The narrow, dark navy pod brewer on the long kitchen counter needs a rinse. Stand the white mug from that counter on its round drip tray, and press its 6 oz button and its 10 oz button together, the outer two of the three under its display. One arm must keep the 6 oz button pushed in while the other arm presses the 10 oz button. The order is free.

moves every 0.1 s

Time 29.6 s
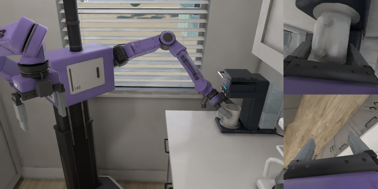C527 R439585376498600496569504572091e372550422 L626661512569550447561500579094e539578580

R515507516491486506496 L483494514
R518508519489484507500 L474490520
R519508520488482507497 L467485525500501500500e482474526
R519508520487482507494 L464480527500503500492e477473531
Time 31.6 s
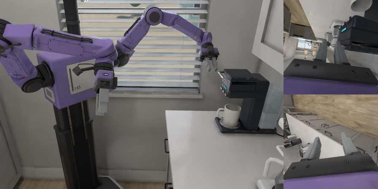C527 R471597407499577436469561573058e389540432 L596605530506554416600499507023e518541562

R522507520491480508497 L511477479515511501500e510513456
R522508520491480507500 L512488476516506501500e508513461
R522508520491480507500 L511494479513503500503e505511471
R516506516493484505500 L507498487509502500500e503507483
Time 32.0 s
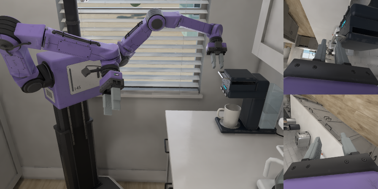C527 R479600414510569428445564553055e394539435 L600599523497569428600500496026e520545550

R509503510 L503498494504501500496
hold
hold
hold
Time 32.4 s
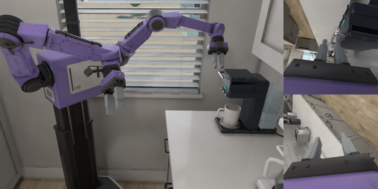C527 R481601416513567427441565549055e396539436 L601599522497571429600501496022e521546548

hold
hold
hold
hold
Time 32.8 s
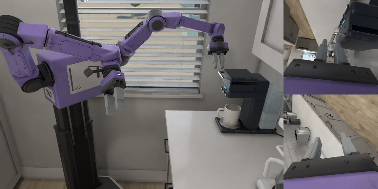C527 R481601416513567427442565549055e396539436 L601599522497571429600500496022e521545548

hold
hold
hold
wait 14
R507502508497493503497 L500505495
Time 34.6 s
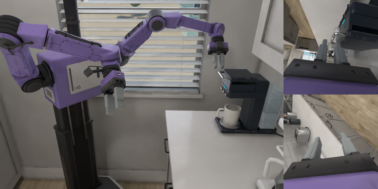C527 R481601416513567427441565549054e396539436 L601599522497571429600500496022e521545548

R515505515494486505504 L501510490
R521507520492481507500 L501516484
R523508522492479507497 L501519481
R523508522492479506500 L501519482
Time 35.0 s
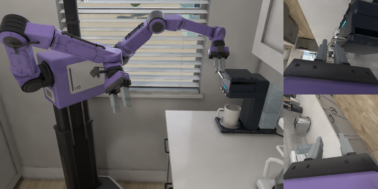C527 R488603423524562425428563529046e400538438 L601604517497571429600501496022e522547545

R522508523491478506497 L499515485500500499478
R522508522491479506500 L499509491
R522508523491479506497 L498504495
R522508523491479505500 L495503496
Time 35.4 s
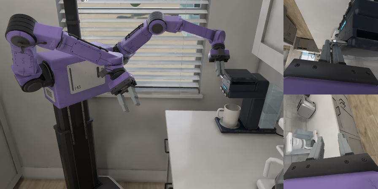C527 R495606431538556427419559503040e404538440 L602607515499570429600499497010e522548542

R522508523491478505496 L491503495
R522508522492478505500 L485503493
R521508523492478505497e510501507 L478503491
R520508522491479504500 L470503488
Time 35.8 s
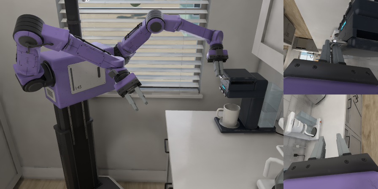C527 R504609439553552433418553476033e408539442 L599607514501570429600498500010e519546541

R519508522491479503497 L465502485501504502500
R519508522491479503500 L463503485
R521508524491478503497 L465503487
R522508525491478503500 L466503488
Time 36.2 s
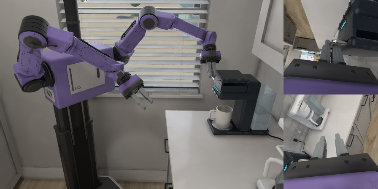C527 R511612447567547442425545451027e412540444 L589607510500570429600498499010e511541537

R522508525491478502497 L466503488
R521508525491478502500 L465503488
R521508525491478501496 L464503487
R520508525491478501500e511507502 L464503487
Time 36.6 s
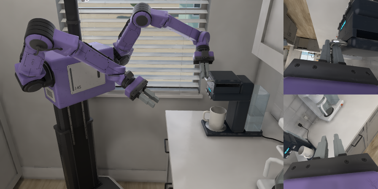C527 R519615456579543456440537429020e416542444 L580607507501570428600498499010e503537534

R521508525491478500497e512508501 L464503488
R521508526491478499500e512509500 L467503489
R521508526491478498497e513511498 L471503490
R520508526491478498500 L477503492
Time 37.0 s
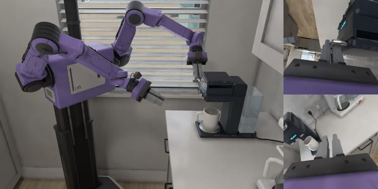C527 R527618466588539473461528412014e421545445 L571607504500570428600498499010e495535531

R520508526491478498496 L481503493
R520508526490478498500
R520508527490478497500
R520507527491478495500
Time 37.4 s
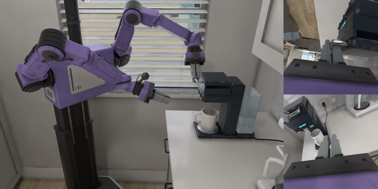C527 R535621475593535492485517403010e426550443 L569607503500570428600498499010e492534530

R520507527491479495497
R519507526491479494500e515525492
R518507526491479494495e515527492
R516507524492480494500e513528491
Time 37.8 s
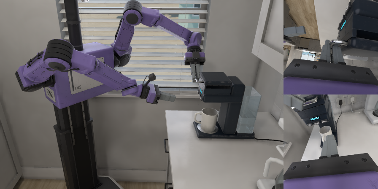C527 R542624485595529512510507401000e431559441 L569607503500570428600498499010e492534530

R514506521494483495500
R510504515495487496500
R506502510497491497500
R502501505498495498500
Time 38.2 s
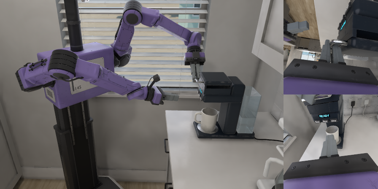C527 R546626491593527524525500403000e434566438 L569607503500570428600498499010e492534530

hold
R498499499
hold
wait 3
R496498498
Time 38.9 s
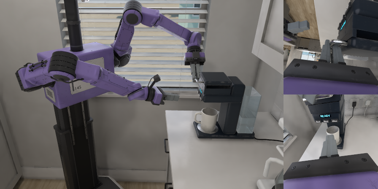C527 R547626491593526525526500404000e434568438 L569607503500570428600498499010e492534530

hold
R496498498
hold
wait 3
L496501499501502501500
